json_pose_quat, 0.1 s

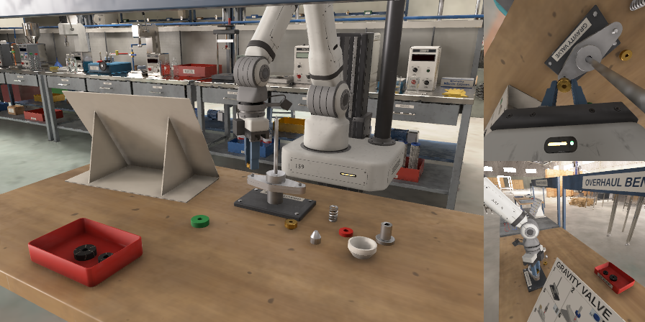R 461 -51 106, 1 0 -100, 64 77 0, 27. Base. Camera 1275 421 420, -81 -50 -31, -52 85 -1
{"arm": {"position": [0.461, -0.051, 0.106], "rotation": [0.004, 0.338, 0.941, 0.001], "gripper": 0.027}, "base": [0.000, 0.000, 0.000]}

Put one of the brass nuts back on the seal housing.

{"arm": {"position": [0.459, -0.051, 0.099], "rotation": [0.003, 0.338, 0.941, 0.001], "gripper": 0.022}}
